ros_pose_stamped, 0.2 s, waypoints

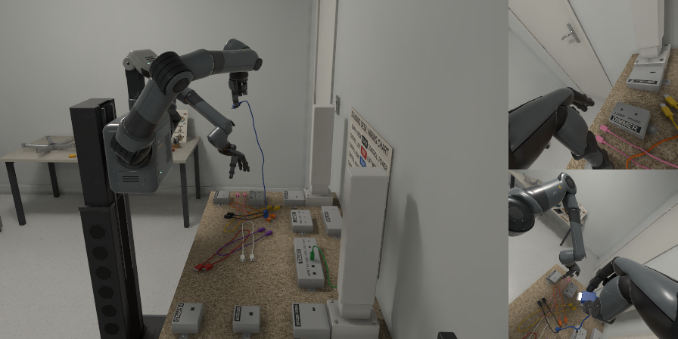R 389 115 535, 5 4 -100, -1 100 4, 6, tips 17 30 123, 25 60 125, 6 45 63, -14 43 57. L 370 411 148, 10 -6 -99, -56 -83 -1, 96, tips 17 13 122, 29 -106 123, 6 -107 125, -18 -107 121. Base. Camera 497 -1399 808, -3 94 -34, 100 3 0
right_pose: {position: {x: 0.3886, y: 0.1153, z: 0.5349}, orientation: {x: -0.005, y: 1.000, z: 0.019, w: 0.023}}
right_gripper: {position: 0.0061}
right_thumb: {thumb_x: 0.0173, thumb_y: 0.0300, thumb_z: 0.1230}
right_index: {index_x: 0.0247, index_y: 0.0599, index_z: 0.1247}
right_middle: {middle_x: 0.0056, middle_y: 0.0453, middle_z: 0.0631}
right_ring: {ring_x: -0.0136, ring_y: 0.0431, ring_z: 0.0565}
left_pose: {position: {x: 0.3703, y: 0.4115, z: 0.1476}, orientation: {x: 0.955, y: -0.291, z: 0.054, w: 0.014}}
left_gripper: {position: 0.0960}
left_thumb: {thumb_x: 0.0168, thumb_y: 0.0126, thumb_z: 0.1220}
left_index: {index_x: 0.0291, index_y: -0.1060, index_z: 0.1235}
left_middle: {middle_x: 0.0056, middle_y: -0.1069, middle_z: 0.1246}
left_ring: {ring_x: -0.0180, ring_y: -0.1070, ring_z: 0.1210}
base: {forward: 0.0000, left: 0.0000, turn_left: 0.000}

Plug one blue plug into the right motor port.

right_pose: {position: {x: 0.3852, y: 0.1137, z: 0.5339}, orientation: {x: -0.081, y: 0.996, z: 0.023, w: 0.018}}
right_gripper: {position: 0.0000}
right_thumb: {thumb_x: 0.0211, thumb_y: 0.0454, thumb_z: 0.1181}
right_index: {index_x: 0.0237, index_y: 0.0449, index_z: 0.1187}
right_middle: {middle_x: 0.0056, middle_y: 0.0452, middle_z: 0.0632}
right_ring: {ring_x: -0.0136, ring_y: 0.0430, ring_z: 0.0566}
left_pose: {position: {x: 0.3700, y: 0.4115, z: 0.1476}, orientation: {x: 0.955, y: -0.291, z: 0.054, w: 0.014}}
base: {forward: 0.0000, left: 0.0000, turn_left: 0.001}
